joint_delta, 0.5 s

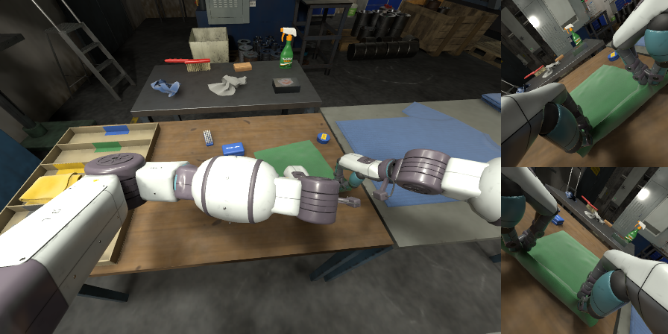R joints 53 88 -54 130 40 -36 44, 549 -355 863, 9 2 -100, 94 34 9, 0, tips 21 46 154, 29 63 155, 6 61 154. L joints 89 11 -93 121 21 -108 99, 520 -176 864, 10 2 -100, -100 1 -10, 0, tips 21 -43 154, 30 -61 154, 6 -61 153. Torso joints 455. Base. Head -6 50. Camera 205 -7 1407, 63 -6 -77, -10 -100 0

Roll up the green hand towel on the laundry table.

R561425518442696338352501t504531487i500478490m501491495 L484524573458627559453500t503466487i498519491m500507496 B500500500
